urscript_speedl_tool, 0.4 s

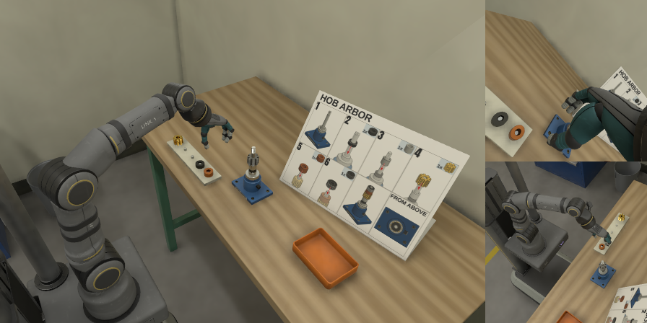R -69 629 823, 0 100 0, 82 0 57, 49, tips 13 8 104, 20 70 105, 6 70 105. Base. Camera 781, 1 65 76, 100 -1 0

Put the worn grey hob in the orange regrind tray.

speedl(in_tool([-0.103, 0.071, -0.085, 0.00, 0.00, 0.00]), a=5)
rq_move(98)
set_thumb([0.000, 0.000, 0.000])
set_index([0.000, 0.000, 0.000])
set_middle([0.000, 0.000, 0.000])
set_base([0.000, 0.000, 0.000])
